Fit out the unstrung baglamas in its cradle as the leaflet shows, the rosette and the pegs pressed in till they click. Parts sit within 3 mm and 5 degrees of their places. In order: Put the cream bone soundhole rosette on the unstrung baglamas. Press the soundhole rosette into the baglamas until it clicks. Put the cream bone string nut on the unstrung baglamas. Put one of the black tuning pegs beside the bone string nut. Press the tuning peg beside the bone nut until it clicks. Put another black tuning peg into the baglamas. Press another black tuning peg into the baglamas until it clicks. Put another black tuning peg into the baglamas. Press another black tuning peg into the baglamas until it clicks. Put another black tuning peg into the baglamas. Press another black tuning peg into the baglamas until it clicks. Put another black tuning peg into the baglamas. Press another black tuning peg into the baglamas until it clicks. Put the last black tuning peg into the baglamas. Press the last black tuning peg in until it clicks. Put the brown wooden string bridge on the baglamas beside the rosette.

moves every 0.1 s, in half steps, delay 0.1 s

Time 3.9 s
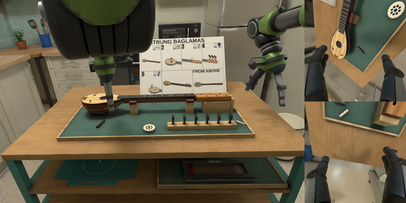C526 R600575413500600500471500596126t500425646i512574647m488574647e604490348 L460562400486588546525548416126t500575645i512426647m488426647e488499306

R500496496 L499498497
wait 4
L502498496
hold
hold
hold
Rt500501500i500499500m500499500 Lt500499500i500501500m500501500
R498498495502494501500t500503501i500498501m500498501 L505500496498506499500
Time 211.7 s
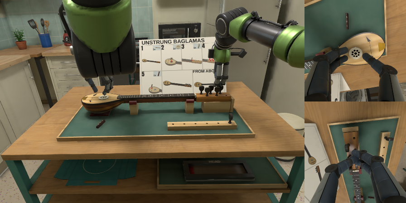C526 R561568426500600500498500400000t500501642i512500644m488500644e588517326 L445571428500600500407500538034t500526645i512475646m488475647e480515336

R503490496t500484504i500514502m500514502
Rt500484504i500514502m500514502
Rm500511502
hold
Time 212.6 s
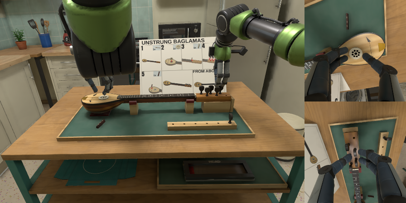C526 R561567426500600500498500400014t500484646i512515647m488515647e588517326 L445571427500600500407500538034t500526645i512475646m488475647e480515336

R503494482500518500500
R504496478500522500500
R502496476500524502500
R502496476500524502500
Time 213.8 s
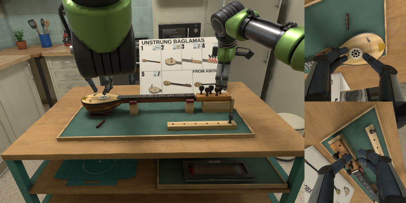C526 R562566416499600499455499411015t500484646i512515647m488515647e588519321 L445571427500600500407500538034t500526645i512475646m488475647e480515336

R507508473498536502500
R507510475498538500500
R507512475498538500500
R509512475498538500500
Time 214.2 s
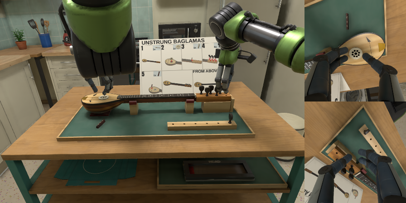C526 R562567412498600498437498422015t500484646i512515647m488515647e588519320 L445571427500600500407500538034t500526645i512475646m488475647e480515336

R509514475498540502500
R509516475500540502500
R509518475500540502500
R508518477500538502500
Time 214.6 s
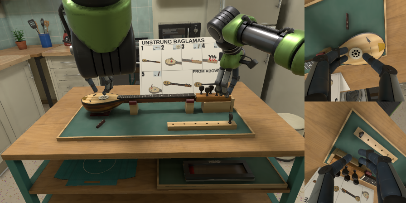C526 R563570408497600498421496439015t500484646i512515647m488515647e588519319 L445571427500600500407500538034t500526645i512475646m488475647e480515336

R506518477498538500500
R506520477498538500500
R505518474500538500500
R505516474500536500500
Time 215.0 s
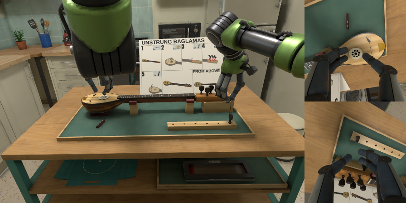C526 R564573404496600498409496458015t500484646i512515647m488515647e587519319 L445571427500600500407500538034t500526645i512475646m488475647e480515336

R503514474500536500500
R502514476500536500500
R504514478500536502500
R506512479500536502500
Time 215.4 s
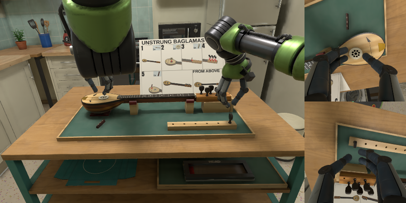C526 R565576400496600500403496478015t500484646i512515647m488515647e587519318 L445571427500600500407500538034t500526645i512475646m488475647e480515336

R506512481500534500500
R505512483500532500500
R503514486498526500500
R502514488498520500500
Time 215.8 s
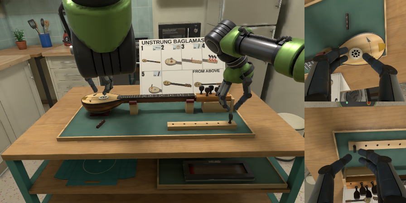C526 R565578398496600501400496498015t500484646i512515647m488515647e588520318 L445571427500600500407500538034t500526645i512475646m488475647e480515336

R501516492500514500500
R503518494
R503520496500506500500
R501520496
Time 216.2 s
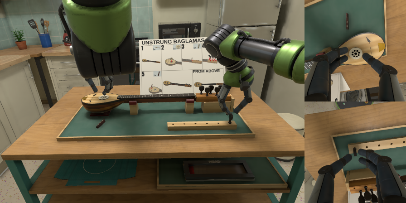C526 R565582397496600501400496505015t500484646i512515647m488515647e587519319 L445571427500600500407500538034t500526645i512475646m488475647e480515336

hold
R500506498
hold
hold
hold
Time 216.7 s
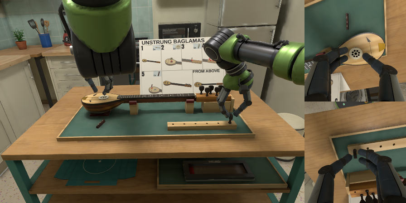C526 R565584396496600500400496507015t500484646i512515647m488515647e587519319 L445571427500600500407500538034t500526645i512475646m488475647e480515336

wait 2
R501504496
R501510496
R501514494
R503514496
R503508496
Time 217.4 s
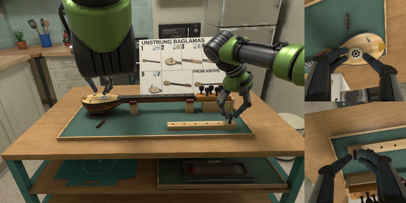C526 R565585396496600500400496507015t500484646i512515647m488515647e587519319 L445571427500600500407500538034t500526645i512475646m488475647e480515336

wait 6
Rt500502499i500498499m500499499
Rt500506498i500495499m500496499
Rt500505500i500495500m500496500
hold
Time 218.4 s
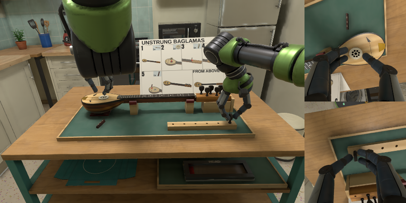C526 R565586396496600500400496507007t500488645i512512646m488512646e587519319 L445571427500600500407500538034t500526645i512475646m488475647e480515336

Rt500499500i500500501m500501500
Rt500502498i500498498m500499499
Rt500506497i500496497m500496498
Rt500508497i500494497m500494498
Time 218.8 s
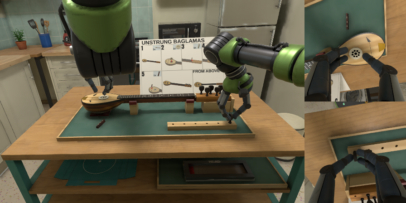C526 R565586396496600500400496507005t500489644i512510646m488512646e587519319 L445571427500600500407500538034t500526645i512475646m488475647e480515336

hold
hold
Rm500494498
hold
hold
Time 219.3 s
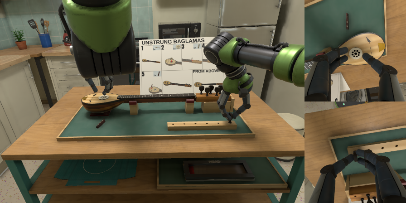C526 R565586396496600500400496507004t500490644i512510645m488511646e587519319 L445571427500600500407500538034t500526645i512475646m488475647e480515336

hold
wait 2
R501492496
R501486496
R503482496
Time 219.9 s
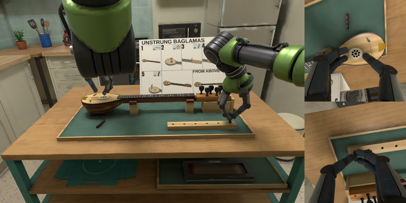C526 R565586396496600500400496507004t500490644i512510645m488511646e587519319 L445571427500600500407500538034t500526645i512475646m488475647e480515336

R503480496
R503478496500496500500
R502476498500494500500
R502476500500488500500
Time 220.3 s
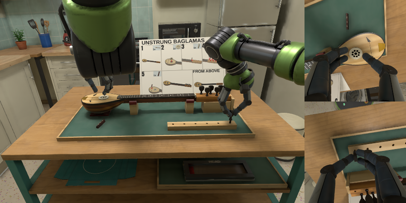C526 R565582396496600501400496506004t500490644i512510646m488511646e587519319 L445571427500600500407500538034t500526645i512475646m488475647e480515336

R503476505500484500500
R502476511500478500500
R503476519500474500500
R504478525500468500500
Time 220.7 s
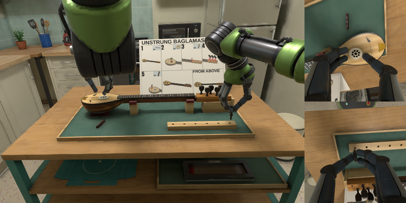C526 R565579397496600500400496496004t500490644i512510645m488511646e588520318 L445571427500600500407500538034t500526645i512475646m488475647e480515336

R503478527500466500500
R505478527500464500500
R506478525502464500500
R506480521502464500500
